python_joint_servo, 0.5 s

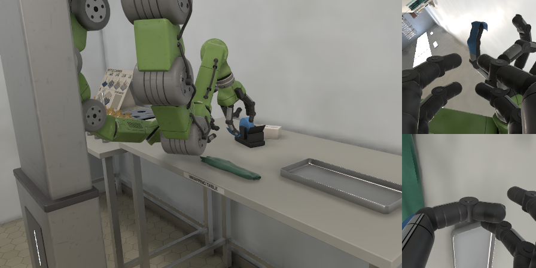R joints -32 1 20 110 113 138 152, 490 -11 1032, 45 0 -89, 89 0 45, 12, tips 18 21 110, 18 49 147, -18 21 146, -18 -49 147. L joints 16 -39 50 62 136 -111 165, 392 31 1022, 31 -94 17, 76 35 54, 16, tips 18 16 146, 18 -16 147, -18 -16 147, -18 16 146. Torso joints 807. Base. Camera -327 -847 1321, 59 76 -27, 78 -62 -4
right.servo_j([-0.559, 0.018, 0.352, 1.928, 1.970, 2.414, 2.652])
right.gripper.move(0.012)
right.move_thumb(0.018, 0.021, 0.110)
right.move_index(0.018, 0.049, 0.147)
right.move_middle(-0.018, 0.021, 0.146)
right.move_ring(-0.018, -0.049, 0.147)
left.servo_j([0.282, -0.679, 0.868, 1.084, 2.371, -1.931, 2.882])
left.gripper.move(0.016)
left.move_thumb(0.018, 0.016, 0.146)
left.move_index(0.018, -0.016, 0.147)
left.move_middle(-0.018, -0.016, 0.147)
left.move_ring(-0.018, 0.016, 0.146)
torso.move(0.807)
base.move(0.000, 0.000, 0.000)

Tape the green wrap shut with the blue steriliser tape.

right.servo_j([-0.565, 0.013, 0.338, 1.946, 1.986, 2.374, 2.683])
right.gripper.move(0.011)
right.move_thumb(0.018, 0.022, 0.111)
right.move_index(0.018, 0.050, 0.146)
left.servo_j([0.255, -0.723, 0.856, 1.092, 2.398, -1.851, 2.866])
left.move_thumb(0.018, 0.016, 0.147)
left.move_ring(-0.018, 0.015, 0.147)
